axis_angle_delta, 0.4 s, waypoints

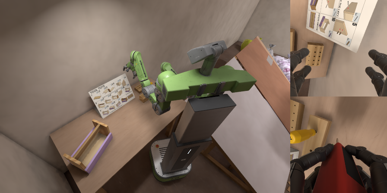R 446 101 217, 10 8 -99, -58 -81 -12, 17, tips 22 -15 144, 18 18 146, -18 15 145, -18 -17 145. L 559 384 334, 36 19 -91, 62 68 38, 106, tips 18 61 147, 18 -61 147, -18 -61 147, -18 61 147. Base. Camera -512 475 1158, 66 -16 -74, -19 -98 3

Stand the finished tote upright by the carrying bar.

right position: -0.7 9.9 1.2; rotation: -0.20 0.22 0.95 15.9; gripper: 0.2; thumb: -0.4 3.2 -2.0; index: 0.0 -4.9 -3.5; middle: 0.0 -4.5 -3.4; ring: 0.0 4.8 -3.7
left position: -4.4 6.3 2.5; rotation: 0.34 -0.79 0.51 7.0; gripper: 10.6; thumb: 0.0 0.1 0.0; index: 0.0 0.0 0.0; middle: 0.0 0.0 0.0; ring: 0.0 0.0 0.0
base: 0.0 0.0 0.0
